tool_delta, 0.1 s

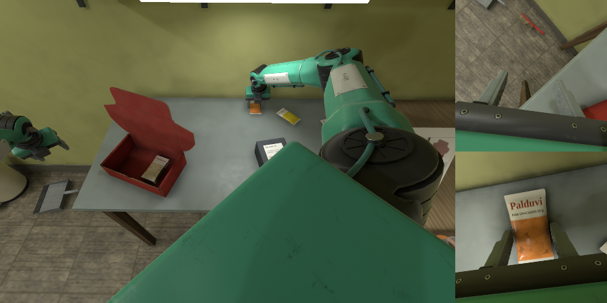R 141 714 802, 2 97 23, 100 -1 -1, 57. L -618 601 431, -22 93 30, 80 0 60, 70. Base. Head -43 54. Camera 732, 0 81 59, 100 0 0

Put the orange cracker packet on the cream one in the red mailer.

R501500496500500500497 L500500500500500500500 B500500500
